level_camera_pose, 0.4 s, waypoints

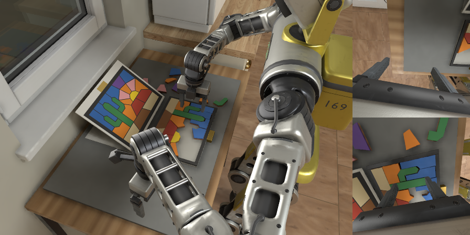R 65 769 739, 0 100 0, 95 0 -32, 71. L -55 669 333, -1 100 0, 50 0 87, 110. Base. Camera 839, 0 75 66, 100 0 0
R516692435500600500595500468071 L486667333499600500550500587110 B500500500

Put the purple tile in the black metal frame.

R506693458500600499595500469065
